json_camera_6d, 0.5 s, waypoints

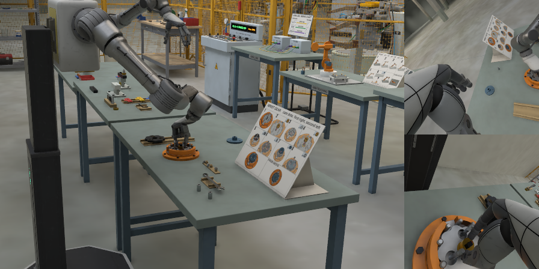R -98 45 2320, -1 96 27, -79 -17 58, 12, tips 15 30 134, 17 68 136, 7 48 71, -11 45 63. L -134 -457 2548, -2 96 28, -89 -15 43, 104, tips 9 10 133, 25 -112 135, 6 -113 135, -11 -113 131. Base. Camera 743, 2 -96 -28
{"right": {"position": [-0.098, 0.045, 2.320], "rotation": [-0.607, 0.211, -0.766, -0.795, -0.171, 0.583], "gripper": 0.012, "thumb": [0.015, 0.030, 0.134], "index": [0.017, 0.068, 0.136], "middle": [0.007, 0.048, 0.071], "ring": [-0.011, 0.045, 0.063]}, "left": {"position": [-0.134, -0.457, 2.548], "rotation": [-0.458, 0.243, -0.855, -0.889, -0.146, 0.434], "gripper": 0.104, "thumb": [0.009, 0.010, 0.133], "index": [0.025, -0.112, 0.135], "middle": [0.006, -0.113, 0.135], "ring": [-0.011, -0.113, 0.131]}, "base": [0.000, 0.000, 0.000]}

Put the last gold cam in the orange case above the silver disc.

{"right": {"position": [-0.098, 0.045, 2.320], "rotation": [-0.608, 0.211, -0.766, -0.794, -0.171, 0.583], "gripper": 0.013, "thumb": [0.015, 0.028, 0.134], "index": [0.017, 0.069, 0.136], "middle": [0.007, 0.048, 0.071], "ring": [-0.011, 0.045, 0.063]}, "left": {"position": [-0.134, -0.457, 2.548], "rotation": [-0.458, 0.243, -0.855, -0.889, -0.145, 0.434], "gripper": 0.104, "thumb": [0.009, 0.010, 0.133], "index": [0.025, -0.112, 0.135], "middle": [0.006, -0.113, 0.135], "ring": [-0.011, -0.113, 0.131]}, "base": [0.000, 0.000, 0.000]}
